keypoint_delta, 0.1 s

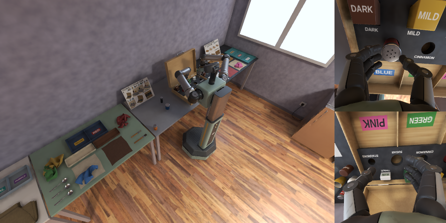R 484 1421 1925, 0 100 0, -72 0 -69, 68, tips 0 -44 145, 23 42 147, 0 42 147, -23 42 147. L 239 1498 1756, -3 100 2, 74 1 67, 40, tips 0 30 145, 23 -27 146, 0 -28 146, -23 -27 147. Base. Camera 1618, -1 76 65, 100 1 0

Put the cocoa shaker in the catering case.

R485500490495500497502500503t500501500i500500500m500500500r500500500 L500487500494501495506501507t500494498i500503500m500503500r500503500 B500500500
